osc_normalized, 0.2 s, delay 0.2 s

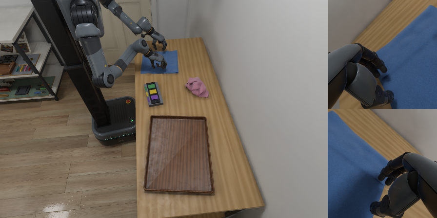R 425 -114 48, 2 -1 -100, 98 -20 2, 46, tips 17 16 123, 26 78 125, 6 79 125, -13 40 67. L 482 86 47, 2 -1 -100, -94 34 -3, 38, tips 17 -20 123, 26 -75 125, 6 -75 124, -13 -40 67. Base. Camera 209 -1118 953, 14 57 -81, 97 -25 -1

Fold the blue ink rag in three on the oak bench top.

[-0.003, -0.001, -0.070, 0.000, 0.000, 0.000, 0.03, 0.000, 0.000, 0.000, 0.000, 0.000, 0.000, 0.000, 0.000, 0.000, 0.000, 0.000, 0.000, 0.003, 0.006, -0.066, 0.000, 0.000, 0.000, 0.18, 0.000, 0.000, 0.000, 0.000, 0.000, 0.000, 0.000, 0.000, 0.000, 0.000, 0.000, 0.000, 0.000, 0.000, 0.000]
